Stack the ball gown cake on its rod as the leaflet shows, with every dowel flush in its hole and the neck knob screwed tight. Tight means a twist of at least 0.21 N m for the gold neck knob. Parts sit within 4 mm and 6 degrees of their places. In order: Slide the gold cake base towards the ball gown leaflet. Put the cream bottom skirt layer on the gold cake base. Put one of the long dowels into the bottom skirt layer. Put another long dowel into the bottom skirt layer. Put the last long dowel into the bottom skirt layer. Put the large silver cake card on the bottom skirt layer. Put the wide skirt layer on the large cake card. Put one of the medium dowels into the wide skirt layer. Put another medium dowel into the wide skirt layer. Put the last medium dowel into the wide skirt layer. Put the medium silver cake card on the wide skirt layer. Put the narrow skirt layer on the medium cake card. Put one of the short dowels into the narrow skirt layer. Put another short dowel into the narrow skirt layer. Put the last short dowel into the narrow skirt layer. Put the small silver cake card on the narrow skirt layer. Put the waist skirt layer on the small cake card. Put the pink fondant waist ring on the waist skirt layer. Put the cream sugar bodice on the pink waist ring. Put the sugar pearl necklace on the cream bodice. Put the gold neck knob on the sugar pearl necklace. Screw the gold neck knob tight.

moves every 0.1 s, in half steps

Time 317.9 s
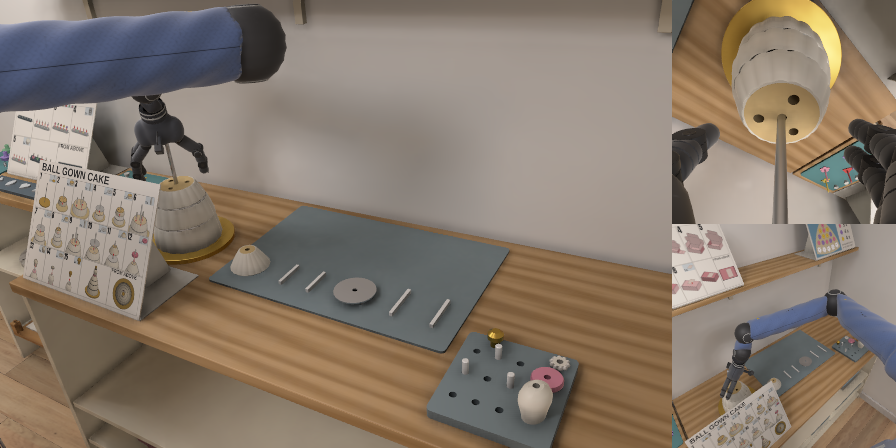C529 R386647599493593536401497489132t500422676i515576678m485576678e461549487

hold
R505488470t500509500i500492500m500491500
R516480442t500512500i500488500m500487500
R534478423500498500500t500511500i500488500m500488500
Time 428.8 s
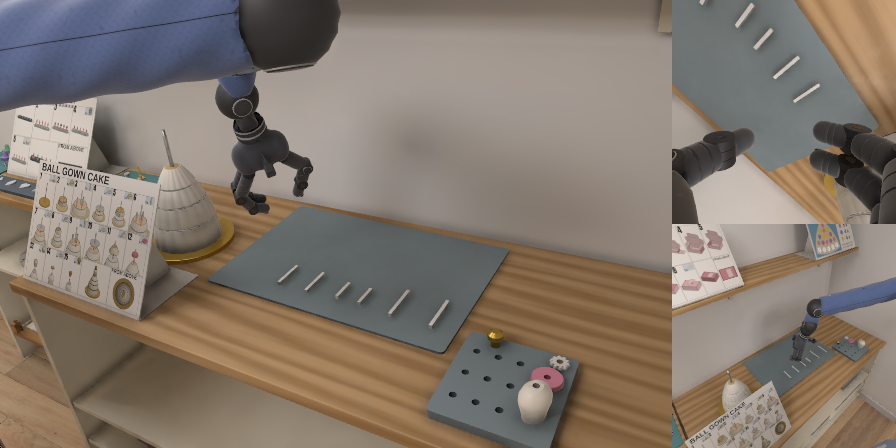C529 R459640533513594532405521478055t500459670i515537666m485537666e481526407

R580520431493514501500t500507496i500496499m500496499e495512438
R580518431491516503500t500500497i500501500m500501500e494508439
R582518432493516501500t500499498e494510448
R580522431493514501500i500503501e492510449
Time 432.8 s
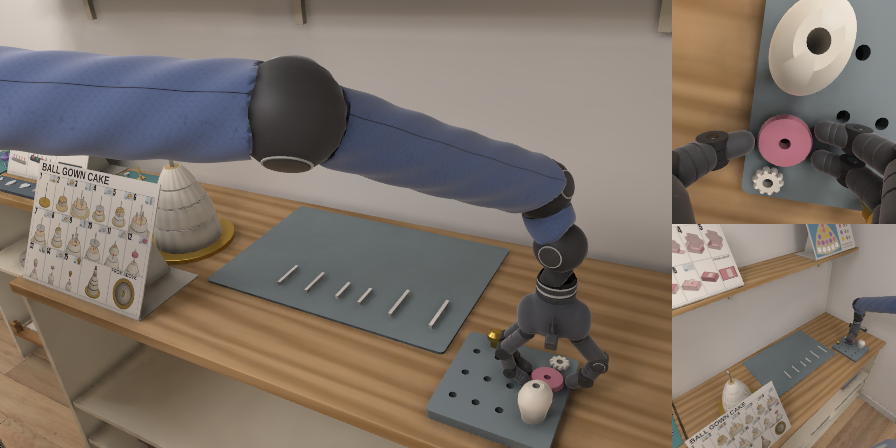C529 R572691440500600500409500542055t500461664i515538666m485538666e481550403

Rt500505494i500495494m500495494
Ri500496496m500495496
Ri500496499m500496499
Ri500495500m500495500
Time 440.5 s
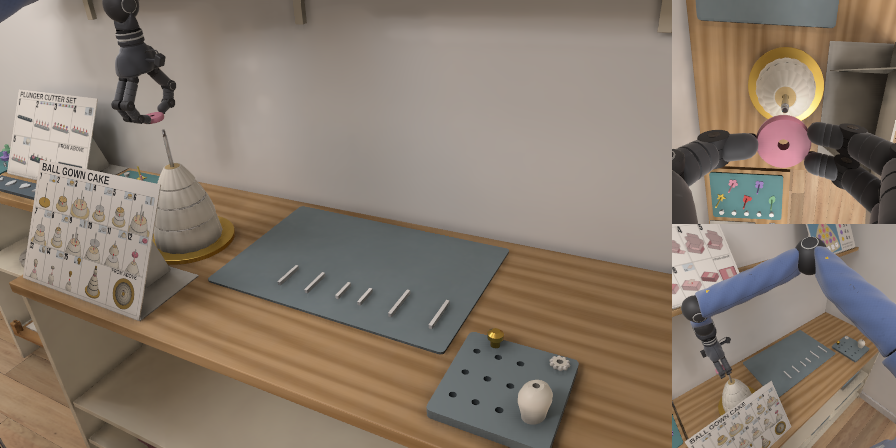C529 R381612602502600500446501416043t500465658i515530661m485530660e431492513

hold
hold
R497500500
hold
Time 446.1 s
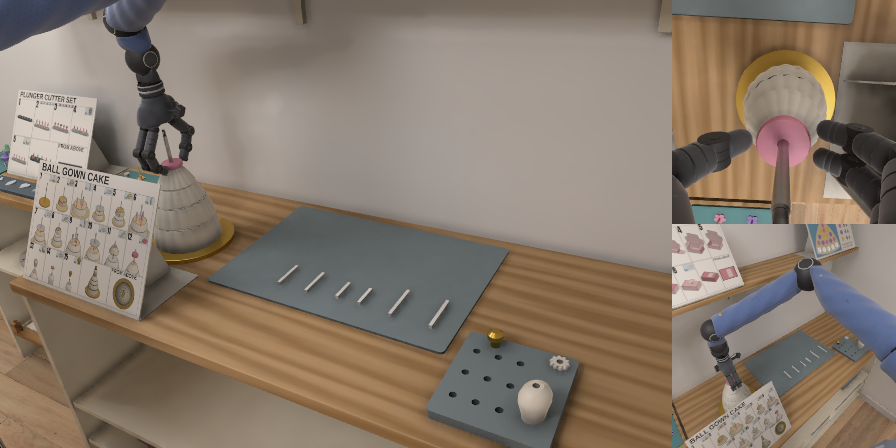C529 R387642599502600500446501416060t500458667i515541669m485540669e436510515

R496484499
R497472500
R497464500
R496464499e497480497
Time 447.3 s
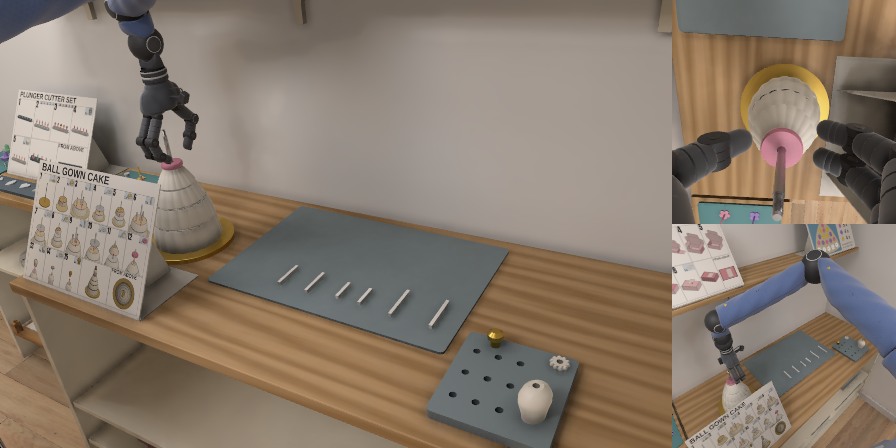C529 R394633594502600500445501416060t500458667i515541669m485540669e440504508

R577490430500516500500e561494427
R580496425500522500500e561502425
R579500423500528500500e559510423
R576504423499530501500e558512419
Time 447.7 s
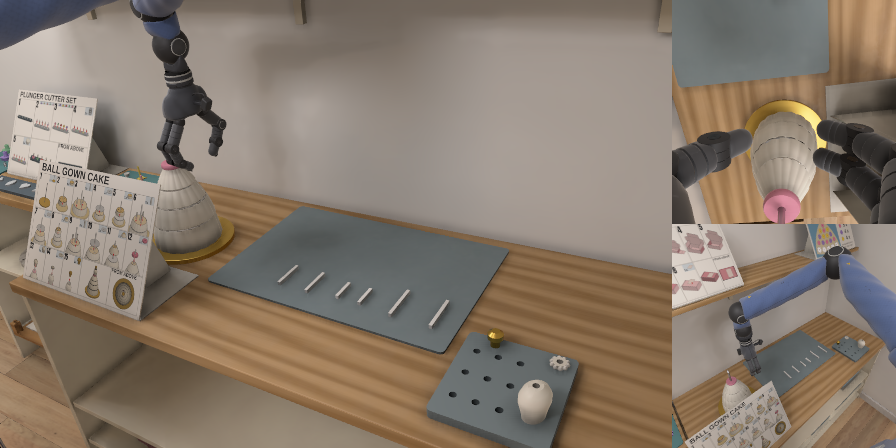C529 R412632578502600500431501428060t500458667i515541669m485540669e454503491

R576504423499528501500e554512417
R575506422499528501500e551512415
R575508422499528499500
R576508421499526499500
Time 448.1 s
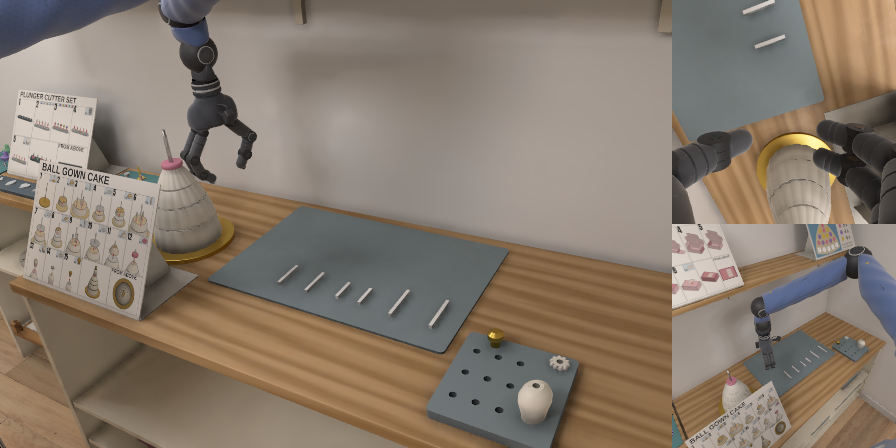C529 R429635561501600499418501443060t500458667i515541669m485540669e465505472

R573508421500526500500
R573510421500526500500e537516409
R573512421500526500500e531514411
R573510421499526501500
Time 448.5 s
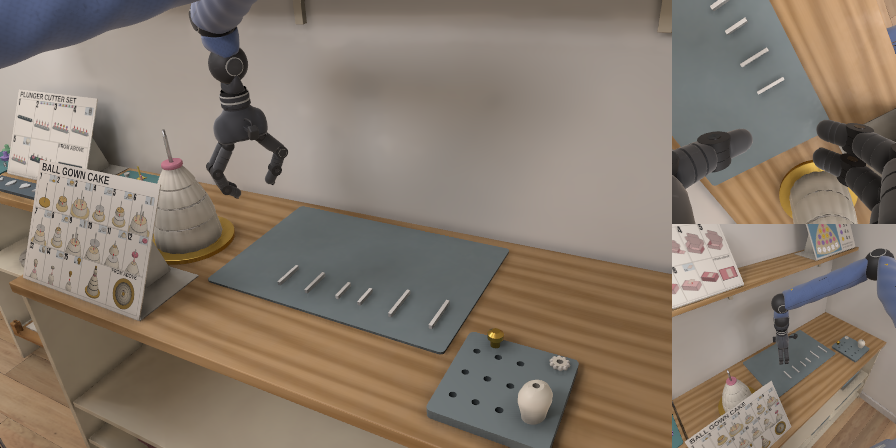C529 R446637544501600500408500460060t500458667i515541669m485540669e474508452

R573510421497526500500
R573512421499526499500
R573512421500526500500e517518411
R573512418500526500500e513516413
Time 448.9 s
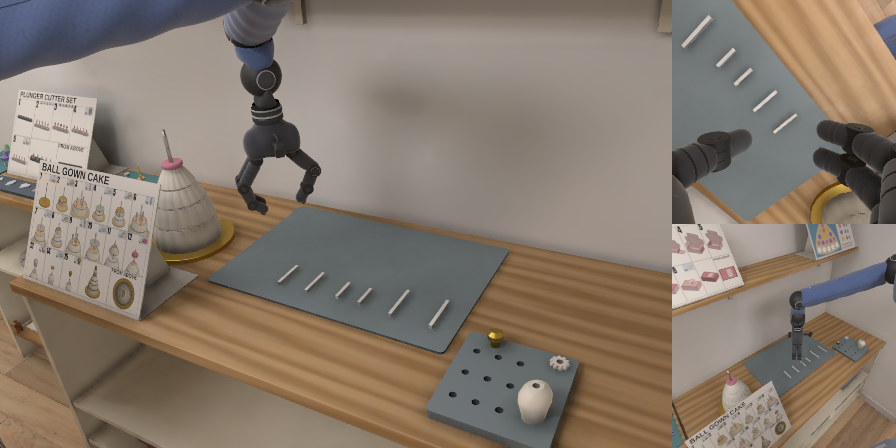C529 R462641527500600499402499479060t500458667i515541669m485540669e479512432

R572512419499526499500e511520411
R572514419499526499500e508526414
R572514419499526499500e506524414
R572514419500526500500e501522421
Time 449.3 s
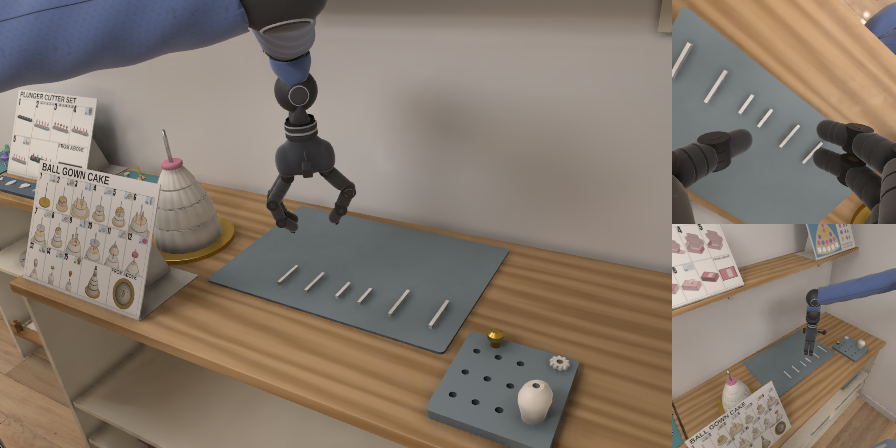C529 R477644511500600499400500496060t500458667i515541669m485540669e481516412

R573514421500524500500e498520424
R573514421500524497500e497526428
R572512419500526497500e494522428
R572514419499526499500
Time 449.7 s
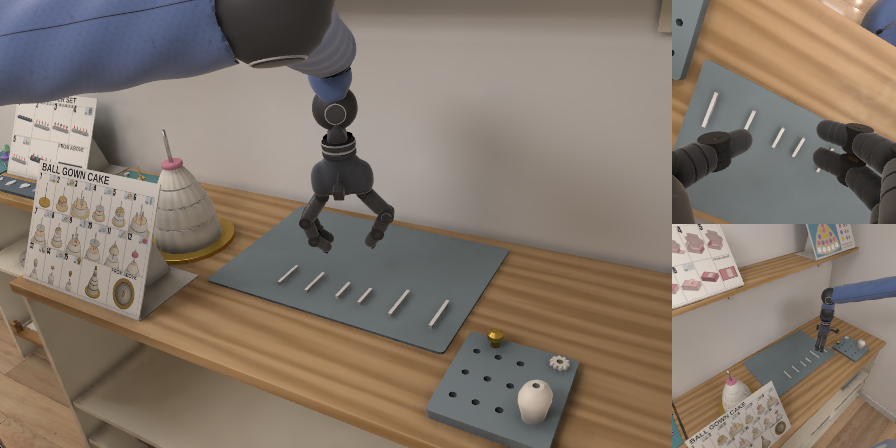C529 R493647494499600499401500515060t500458667i515541669m485540669e480520395

R572514419500526500500
R572514422501526499500
R572514419500526497500e491518450
R572514419499526499500e491514456
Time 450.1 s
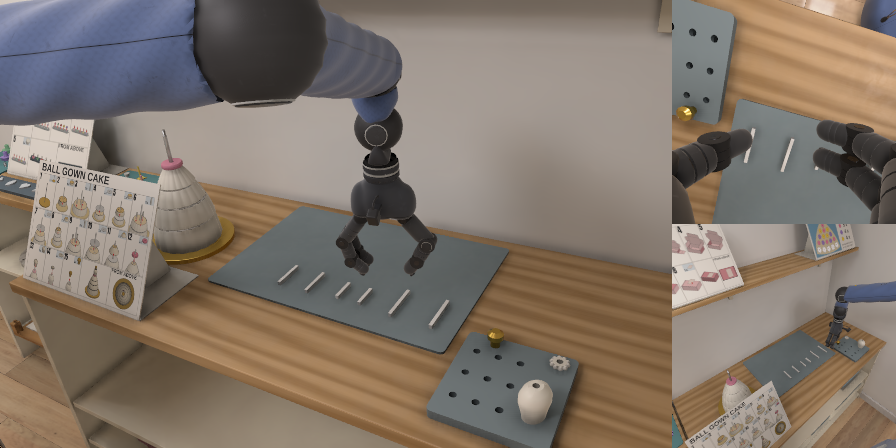C529 R512652475499600500407499536060t500458667i515541669m485540669e478525381

R572514422499526499500
R571518421499528499500
R571516421500528497500
R572518419500528497500
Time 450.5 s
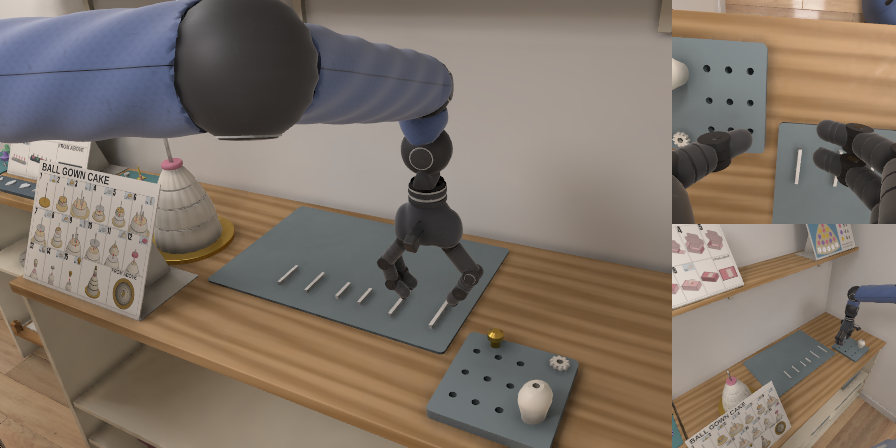C529 R528656457499600500416499555060t500458667i515541669m485540669e476529372

R572518419500528497500
R571518421499530499500
R571520421499530499500
R571522423500532497500
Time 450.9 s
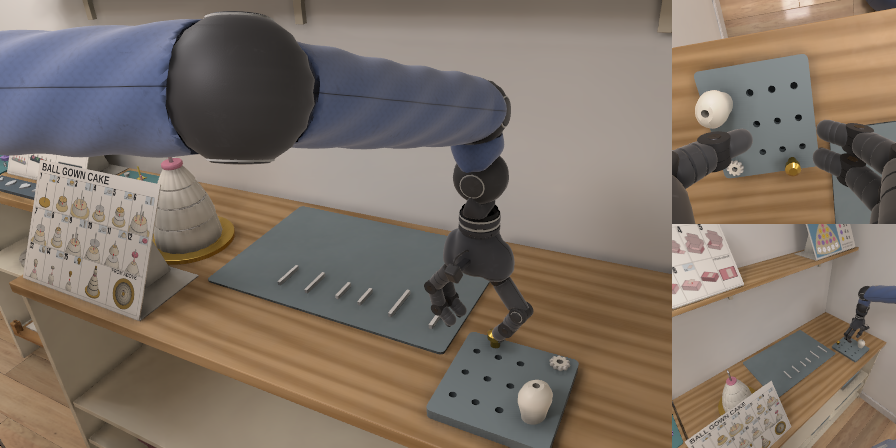C529 R544661440499600500431499572060t500458667i515541669m485540669e475533369

R571526421500532497500
R566530425500524497500
R561534430500516497500
R543536450
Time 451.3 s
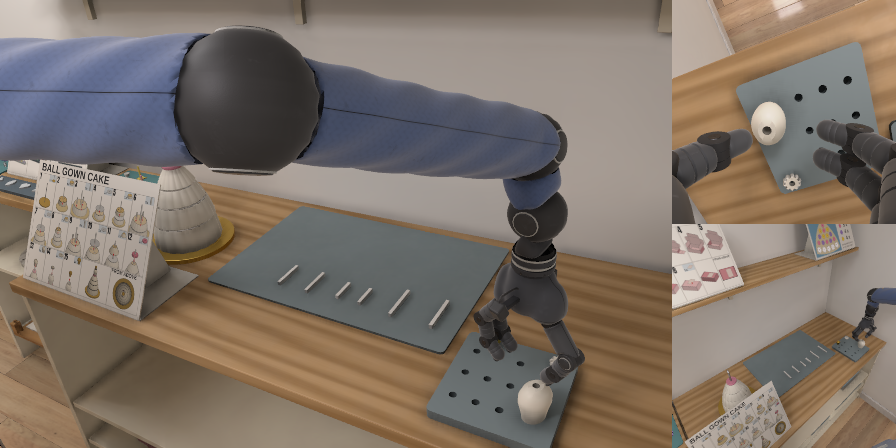C529 R559669425499600500444499583060t500458667i515541669m485540669e475536370

R525532471
R509518489
hold
hold
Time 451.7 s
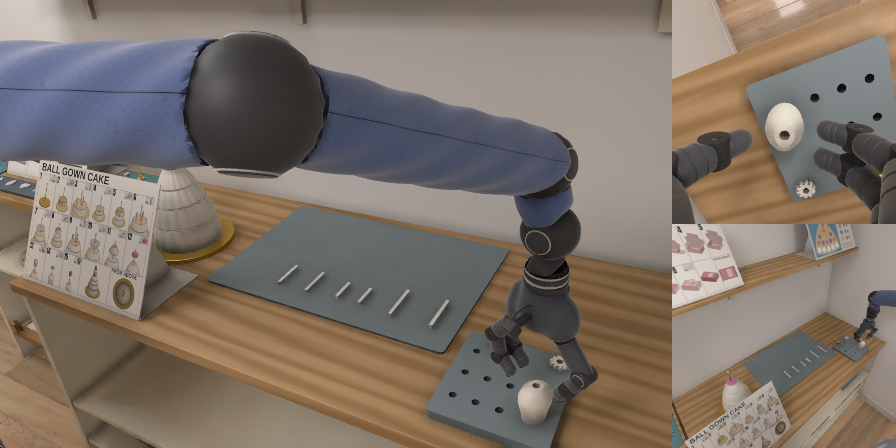C529 R561673423499600500443499582060t500458667i515541669m485540669e476537372

hold
R496496499
hold
R494496500
hold
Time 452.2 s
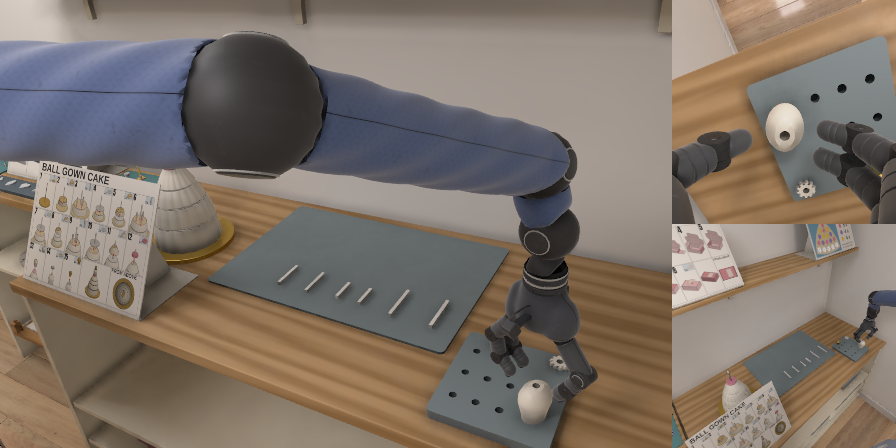C529 R561673423500600500443500582060t500458667i515541669m485540669e476537372

R494494500
hold
hold
hold
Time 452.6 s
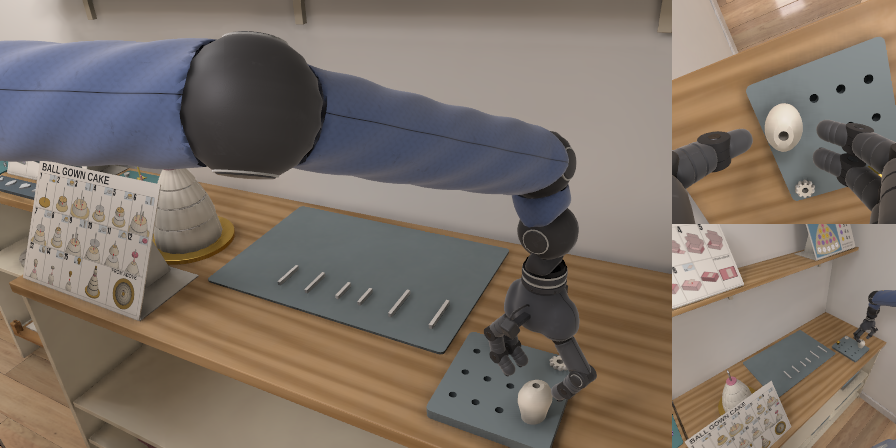C529 R561673423500600500443500582060t500458667i515541669m485540669e475537372

R497512500500494500500
R499528499500490500500
R499540499
R500540500500498500500
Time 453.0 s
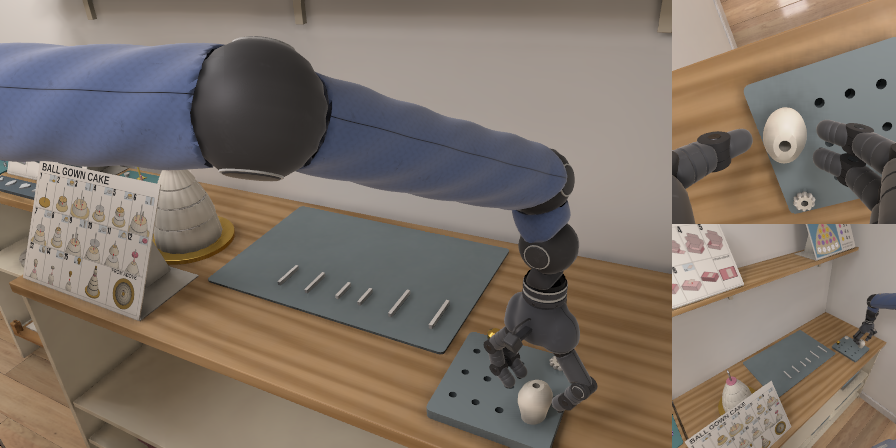C529 R561679422499600500440500580060t500458667i515541669m485540669e476539375

R496534501
R496522499
R496508499
hold
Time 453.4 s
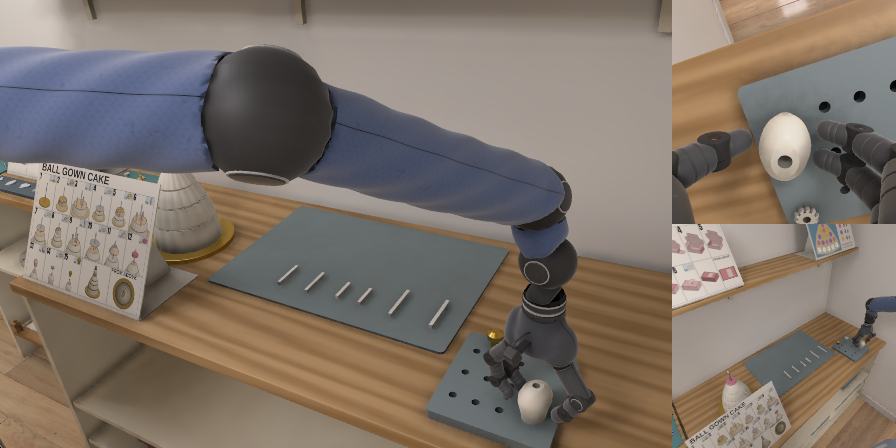C529 R561685423499600500439500580060t500458667i515541669m485540669e477541378

hold
R496496499
Rt500502498i500496494m500496494
Rt500505493i500495492m500495492
Ri500495493m500495493
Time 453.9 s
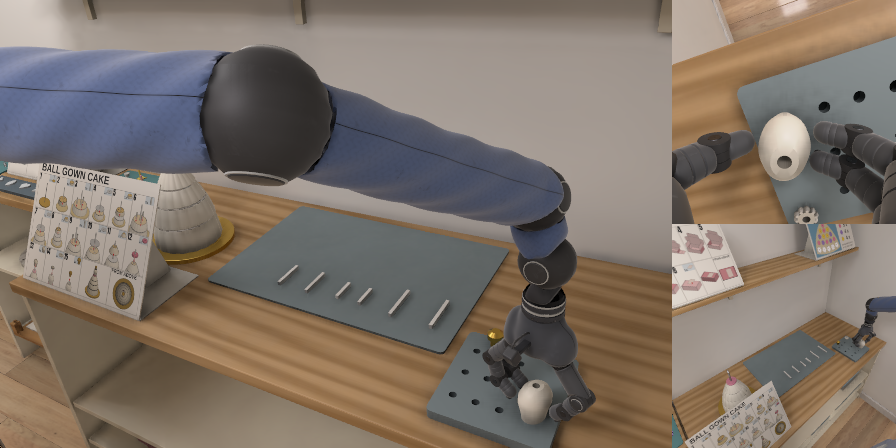C529 R561685423499600500439500580052t500462663i515536663m485536662e477541377

Ri500496496m500496496
Rt500501498i500496499m500495499
Rt500502498i500496499m500495499
Rt500503499i500495500m500495500
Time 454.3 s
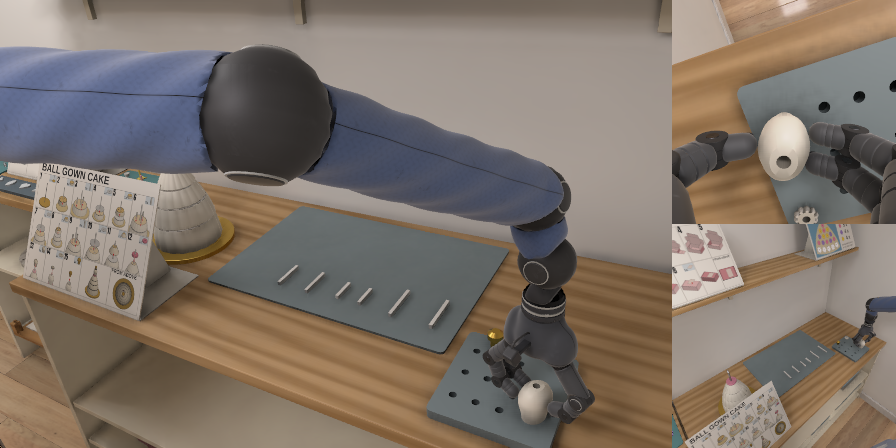C529 R561685422499600500439500580044t500464659i515531660m485530660e477541377

Rt500504500i500495500m500495500
Rt500499501i500495500m500501500
Rt500499500i500499499m500499499
Rt500502499i500499499m500498499
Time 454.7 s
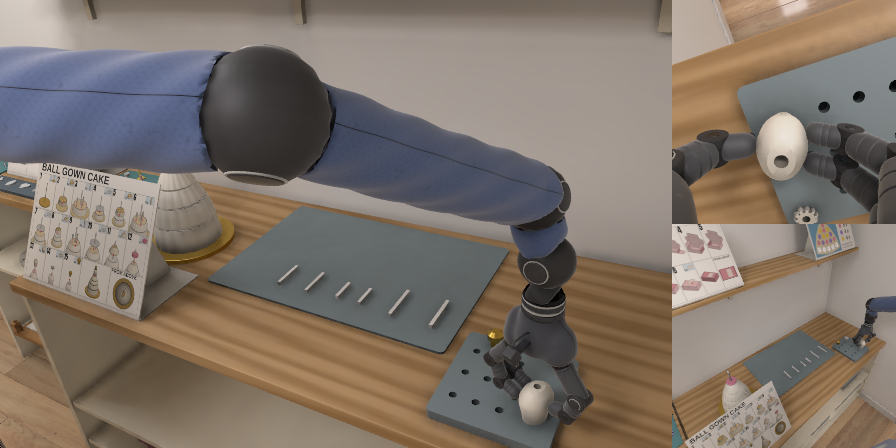C529 R561685422499600500439500580043t500464659i515528660m485529660e477541377

Rt500505499i500498499m500496499
Rt500505499i500497499
Rt500504498m500496499
Rt500504498i500496499
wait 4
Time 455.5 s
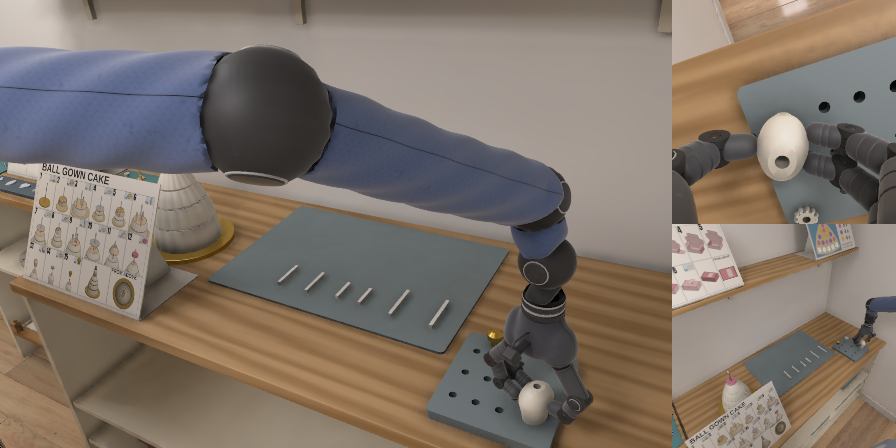C529 R561685422499600500439500580040t500466659i515528660m485528660e477541377

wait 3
R497494500
R497488500
R497480500
R496468499
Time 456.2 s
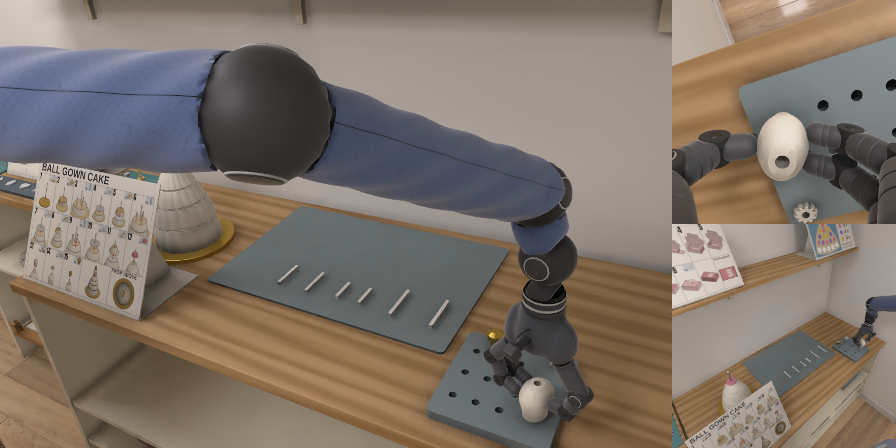C529 R561683423499600500439500580040t500466659i515528660m485528660e477541377

R496458499
R496456499
R497460500
R497476500
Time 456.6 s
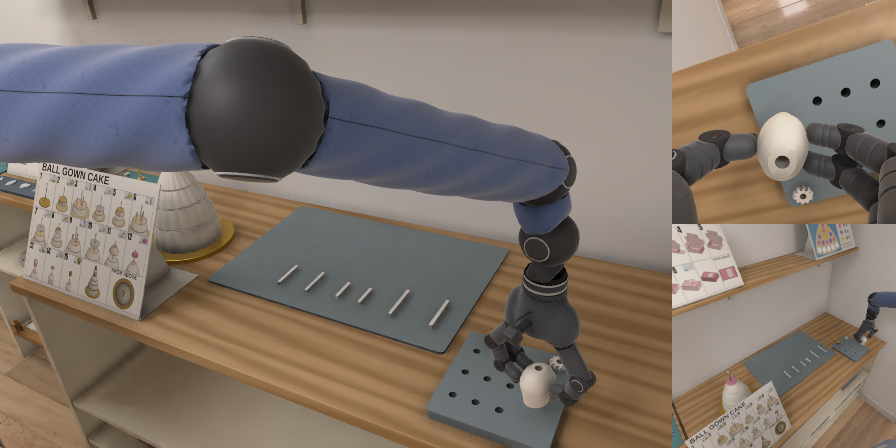C529 R561676422500600500439500580040t500466659i515528660m485528660e476539373

hold
R496496499
hold
hold
hold
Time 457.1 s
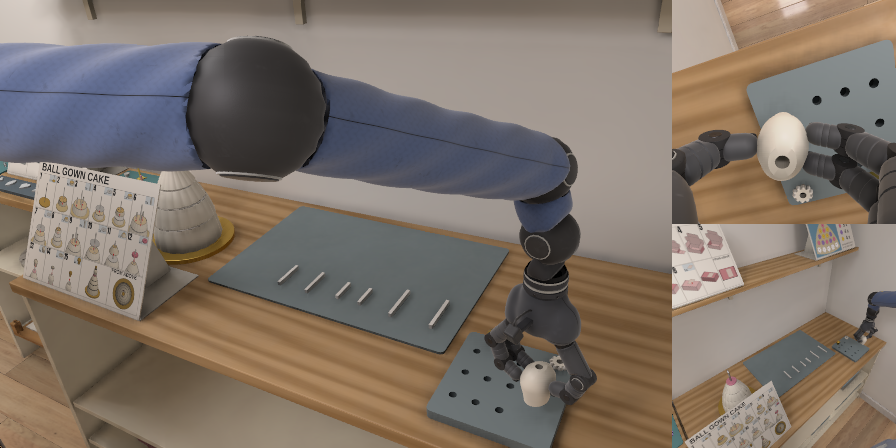C529 R561675422499600500439499580040t500466659i515528660m485528660e476538373

hold
R496492499
hold
hold
R497496500
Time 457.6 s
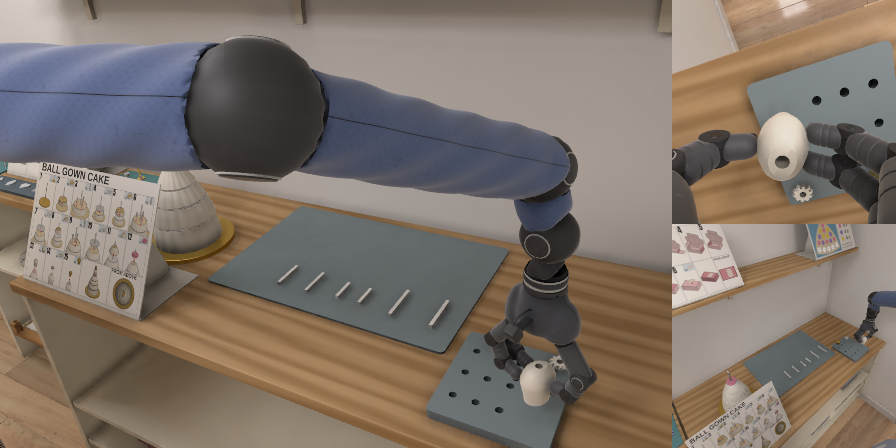C529 R561674422499600500439499580040t500466659i515528660m485528660e476538373

hold
R486482508
R467460524
R447444540500492500500
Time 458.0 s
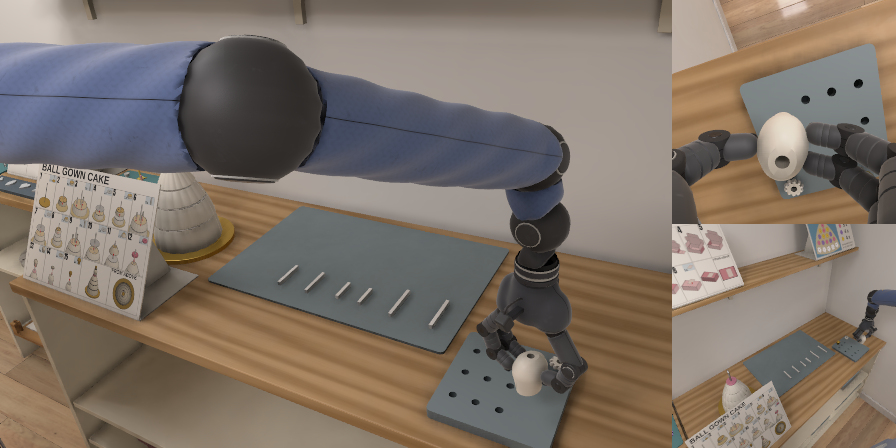C529 R559671425500600500439500580040t500466659i515528660m485528660e475537370

R433440557500480500500
R425444567500474500500
R422450572499472501500
R422452575500470503500
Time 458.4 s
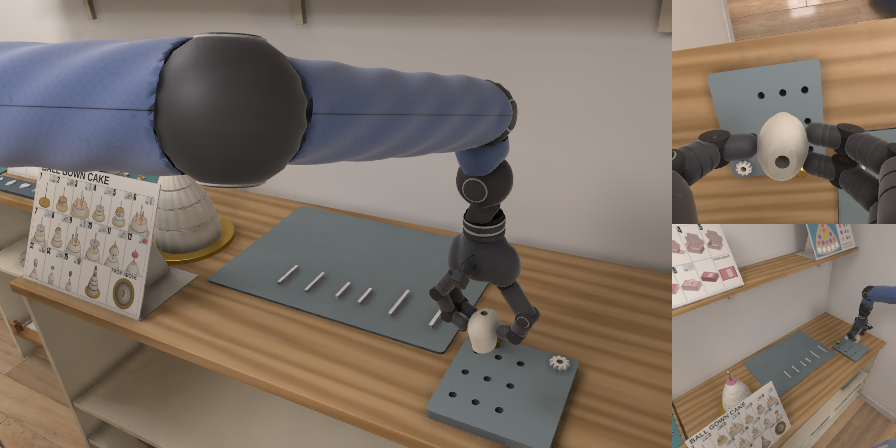C529 R544660438501600500427501568040t500466659i515528660m485528660e473535364

R424456574500470503500
R422456575501472501500
R421456574501474501500e505486523
R420456575500474503500
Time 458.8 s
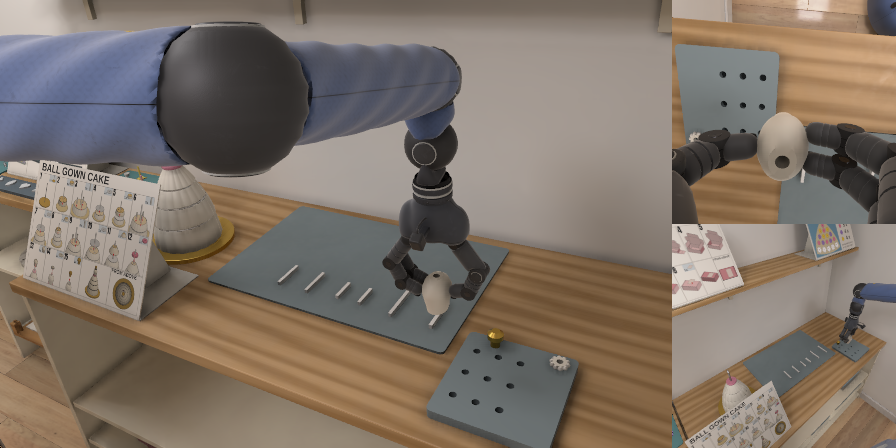C529 R528651454501600500414500551040t500466659i515528660m485528660e473533365

R421458577500474503500
R421460577500474503500
R421462577499476501500
R421462577500476500500e513480548
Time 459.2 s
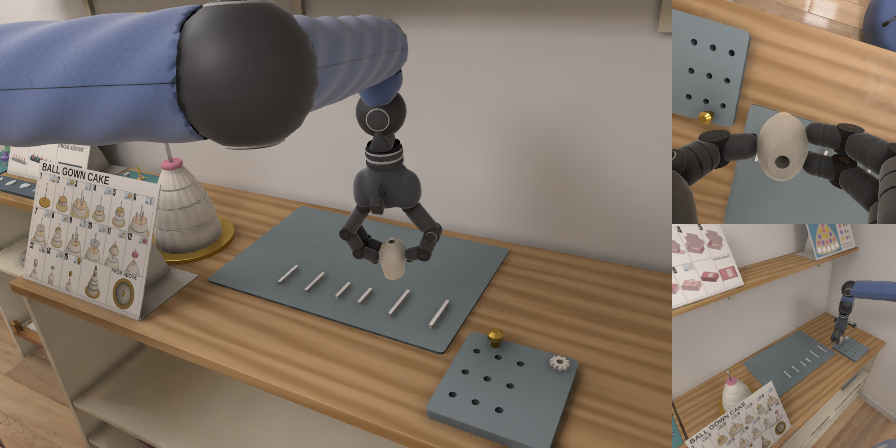C529 R512643470501600500406500534040t500466659i515528660m485528660e476531372

R421462577501476501500
R421460577500474503500
R418464576500474503500
R420464578501476501500e512470564
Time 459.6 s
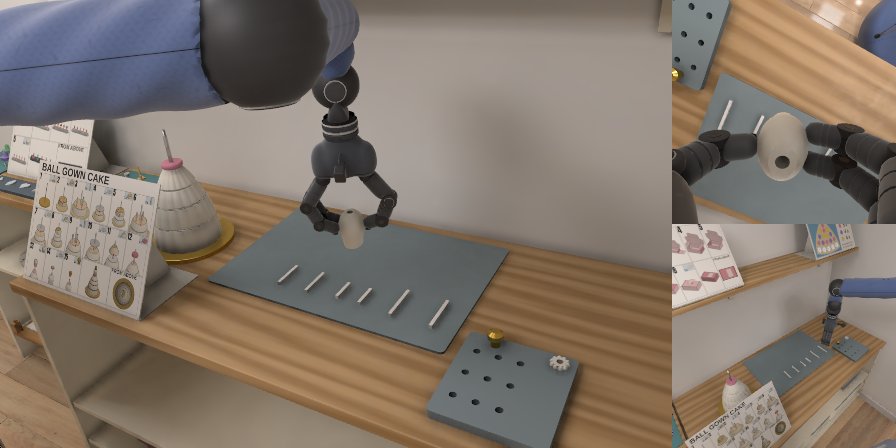C529 R495636487500600500401500516040t500466659i515528660m485528660e478526383

R421464577501476501500e509456567
R422462578500476500500e509462572
R421464577499476501500e507462576
R421464577500476503500e503452578
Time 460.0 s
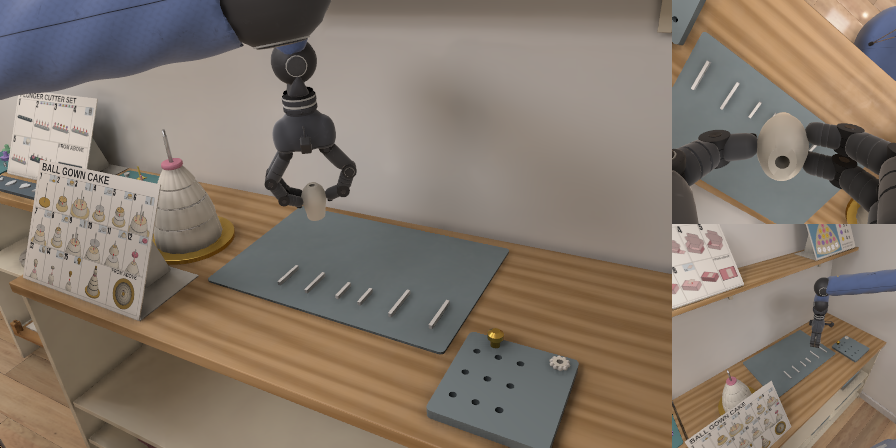C529 R479629504500600500400500498040t500466659i515528660m485528660e480517399

R421464577501476501500e499456579
R421464574500476500500e497466581
R420464575500476500500e496472582
R421464577501476501500e492470583
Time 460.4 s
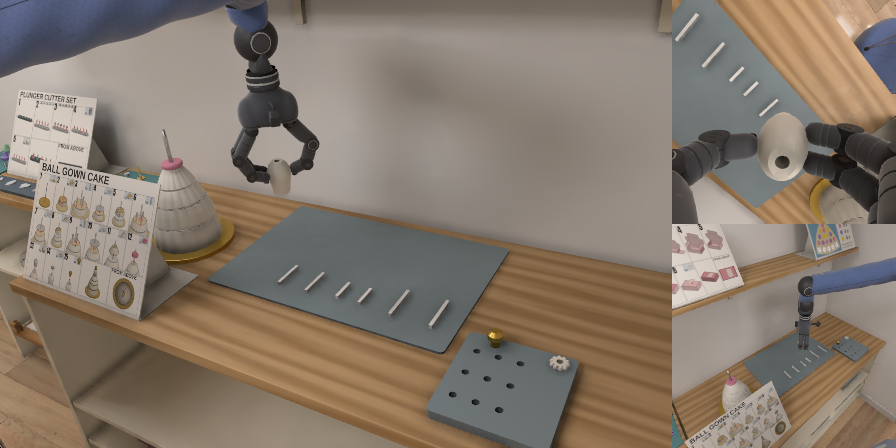C529 R460621522500600500403500478040t500466659i515528660m485528660e479508418

R421466577501476501500e483448586
R422464575501476501500e477444589
R422462575500476500500e477462589
R420464575500478500500e477474586
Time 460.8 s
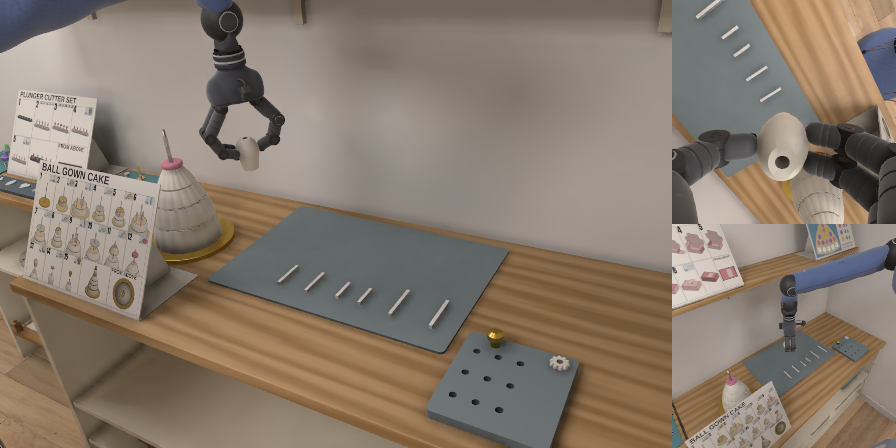C529 R444614539500600500408500461040t500466659i515528660m485528660e474497438

R421466577501478501500e475476583
R421464577501476501500e470476584
R422466575500474500500e468476584
R421466577500474500500e463478586
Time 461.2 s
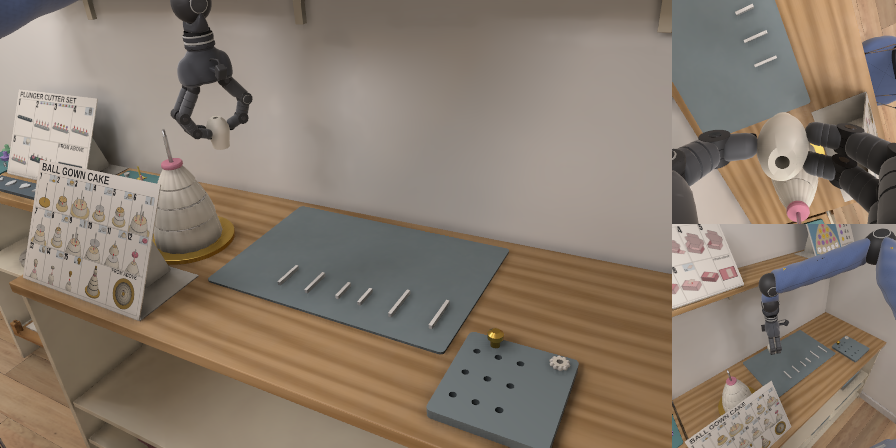C529 R427607556500600500417500444040t500466659i515528660m485528660e467490457

R420468578500474500500e459480587
R420472575500474500500e458484583
R418476576503474500500e455488583
R420480578503474500500e451488581
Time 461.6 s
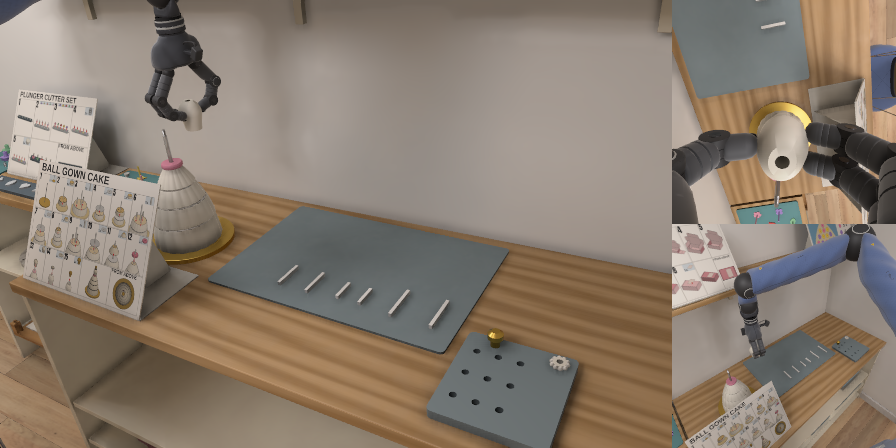C529 R410602572500600500429500429040t500466659i515528660m485528660e457486476

R420486578501472501500e445488584
R418492579500472500500e442498587
R418502579501472499500e441508588
R421512577503480500500e441512582
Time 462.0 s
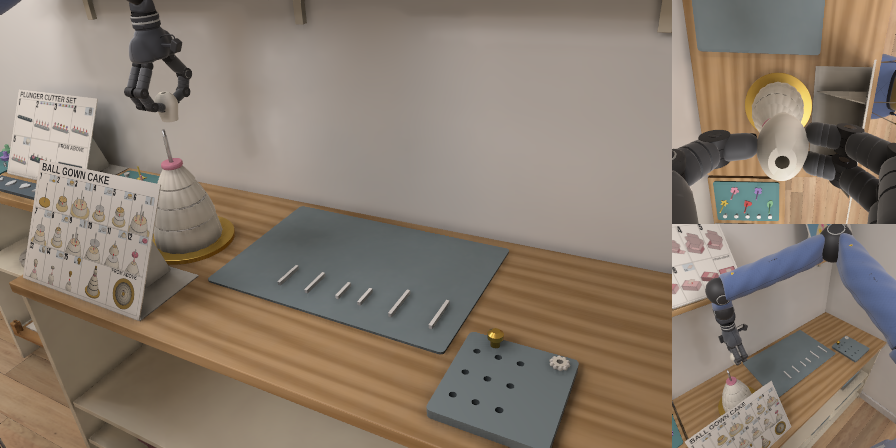C529 R393602590500600500445500416040t500466659i515528660m485528660e444484495

R427518574503492500500
R438518560
R454514542
R474506522
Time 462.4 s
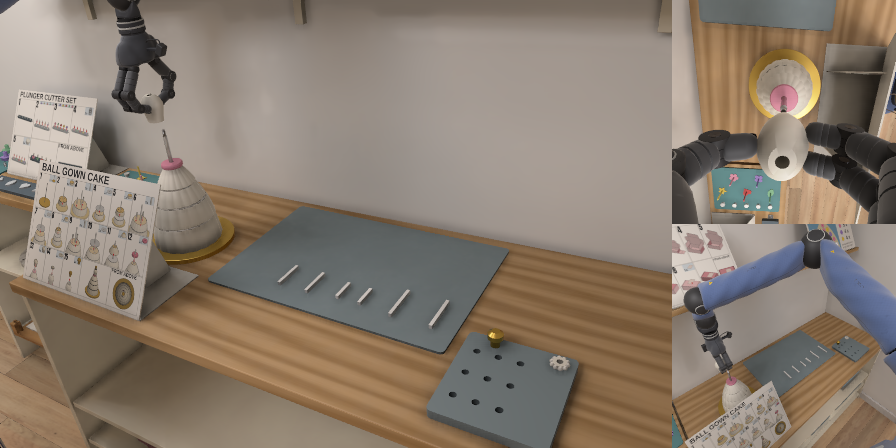C529 R382606602499600500447500415040t500466659i515528660m485528660e433487509

R489502505
hold
hold
hold
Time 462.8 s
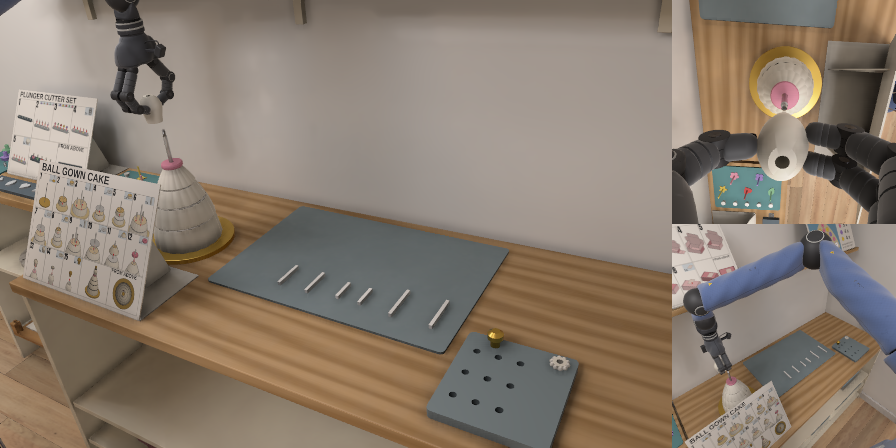C529 R382606602499600501447500415040t500466659i515528660m485528660e432487510

hold
R494498500
R496500501
hold
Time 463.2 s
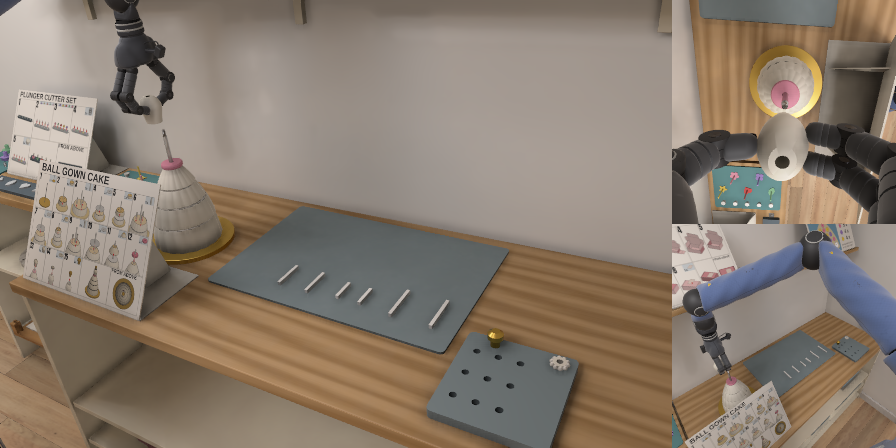C529 R381607602499600501447500415040t500466659i515528660m485528660e432488510

hold
hold
R507502490
R519506482
R521512482
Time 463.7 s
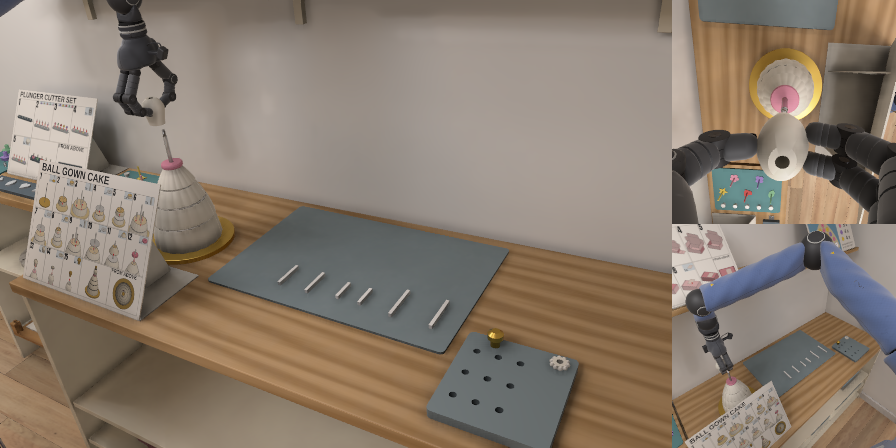C529 R384608600499600501447500415040t500466659i515528660m485528660e434488508

R516514488
R507510493
R499504499
R494502500
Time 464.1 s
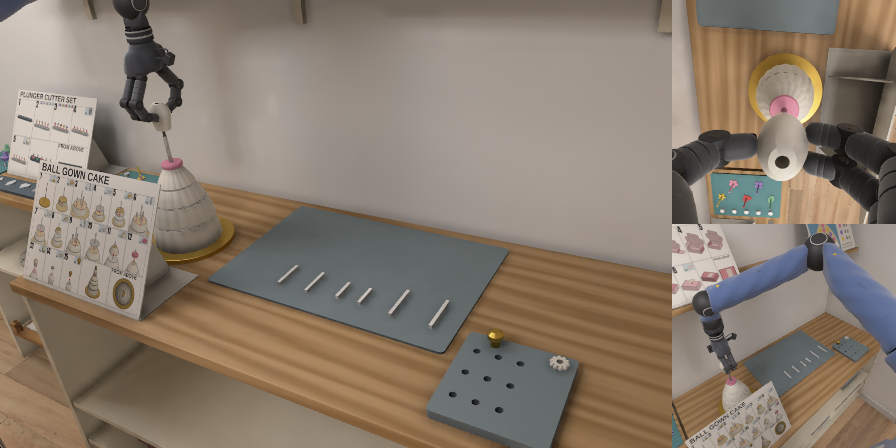C529 R387611599499600501447500415040t500466659i515528660m485528660e436490507

R496504499
R496506499
R496506499
R496504499
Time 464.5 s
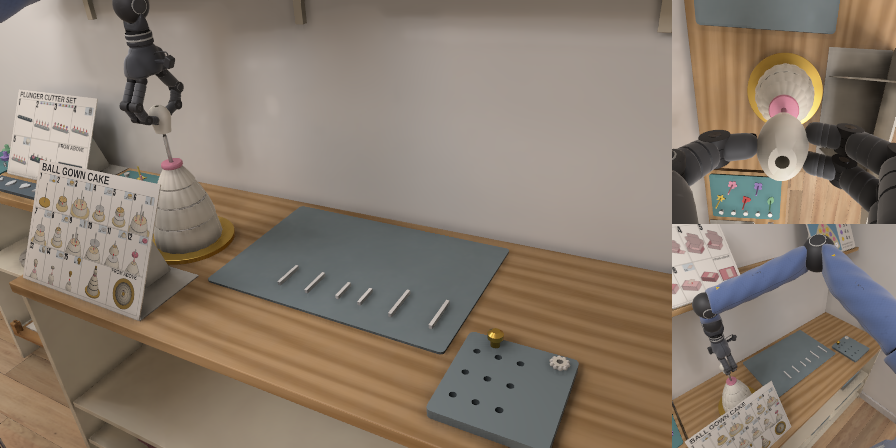C529 R386613599499600501447500415040t500466659i515528660m485528660e436491508

hold
hold
R497496500
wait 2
R496510499
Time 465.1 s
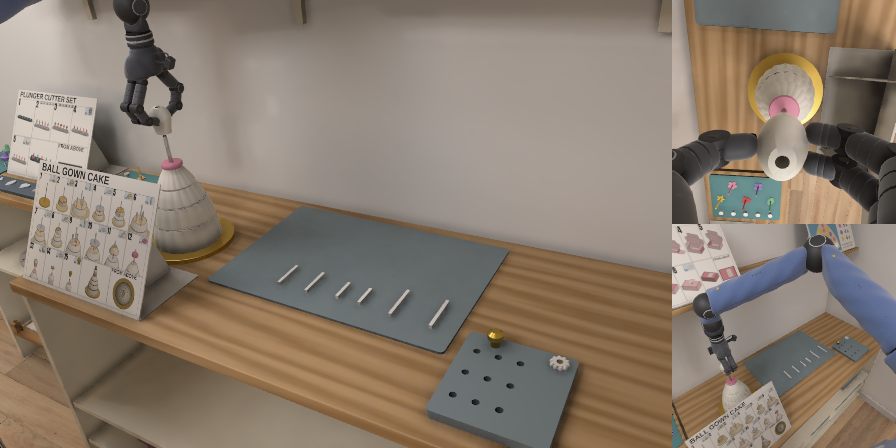C529 R386613599499600501447500415040t500466659i515528660m485528660e436491508

R496524499
R497540500e498524513
R497550500
R496556499
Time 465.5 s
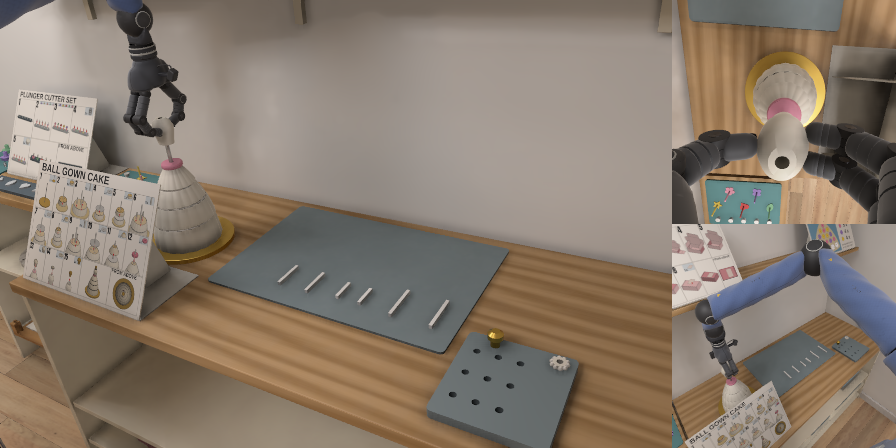C529 R386621599499600501447500415040t500466659i515528660m485528660e436496510

R496558499
R496544499
R497528497
R497512497
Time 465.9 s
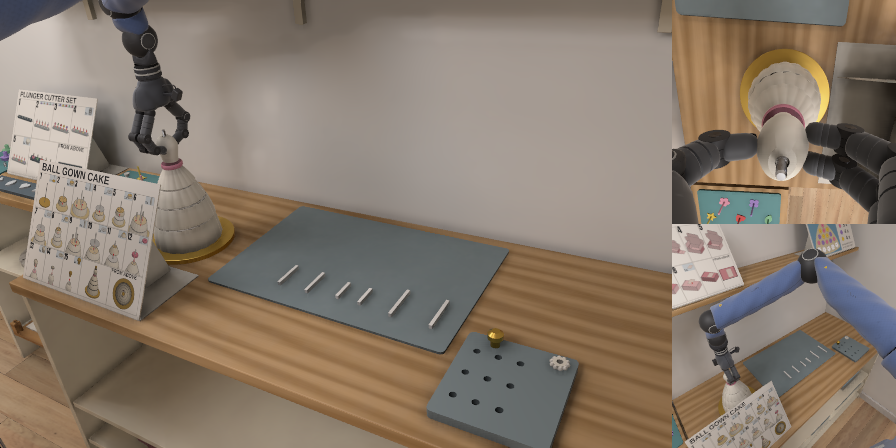C529 R386631599499600501447500415040t500466659i515528660m485528660e437503512

hold
R496496499
hold
Rt500503499i500498499m500497499
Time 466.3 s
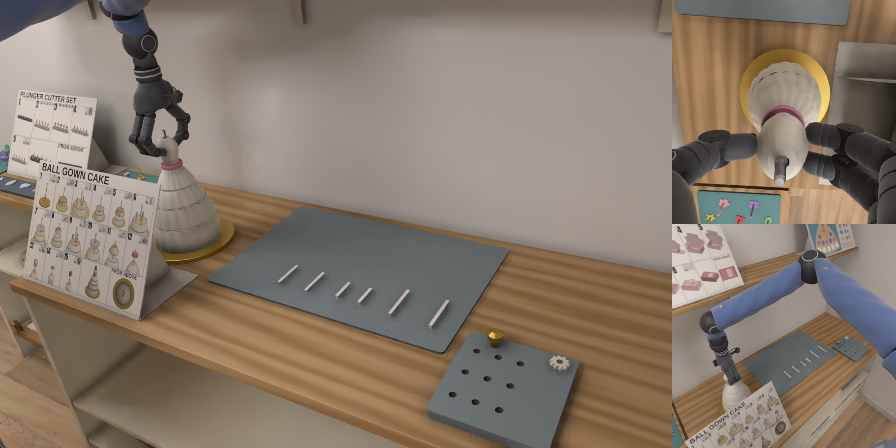C529 R386632599499600501447500415040t500465659i515528660m485528660e437503512

Rt500501500i500499500m500499500
Rt500499501i500501500m500501500
Rt500498503i500502500m500502500
R497498500t500498505i500504500m500504500
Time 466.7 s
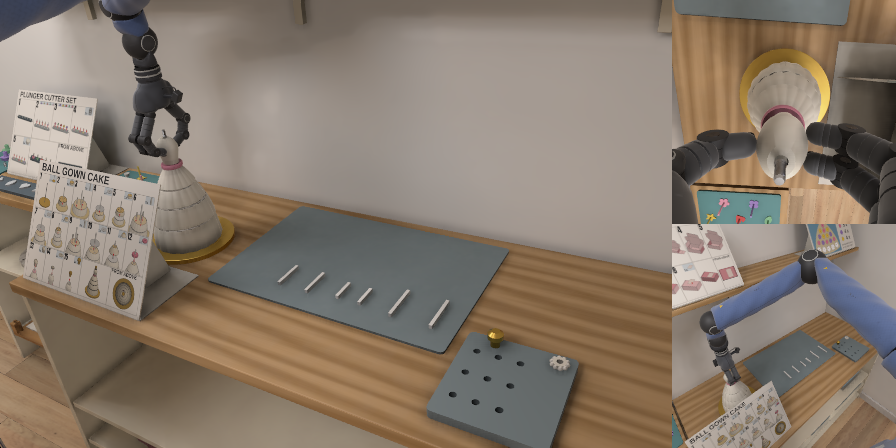C529 R386632599499600501447500415044t500463661i515529660m485530660e437503512

Rt500496508i500505500m500505500
Rt500493510i500510508m500509508
Rt500498503i500508508
Rt500499499i500506507m500506507
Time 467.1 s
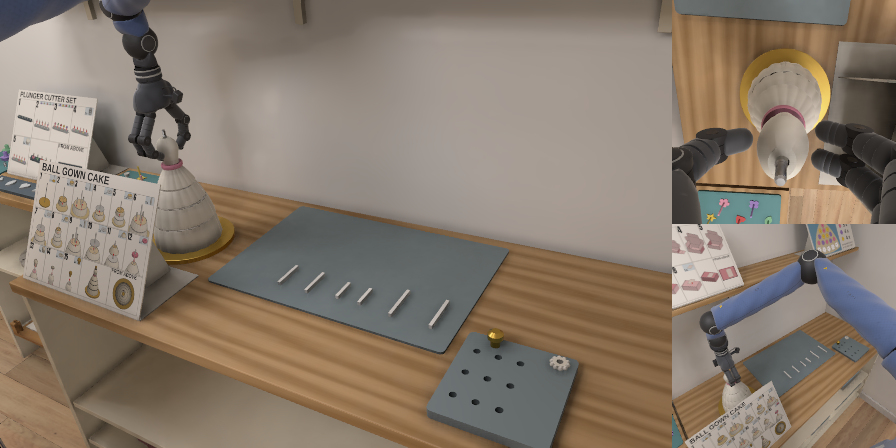C529 R386632599499600501447500415059t500458669i515540668m485539667e437503512

Rt500497500
Rt500499500
Rt500501499
Rt500502498
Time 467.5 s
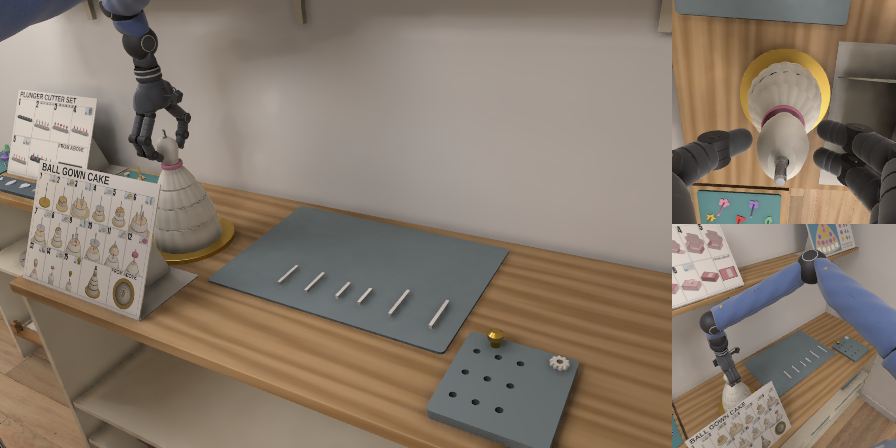C529 R386632599499600501447500415061t500458668i515541670m485541669e437503512

hold
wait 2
R496496499
R496486499
R497474500
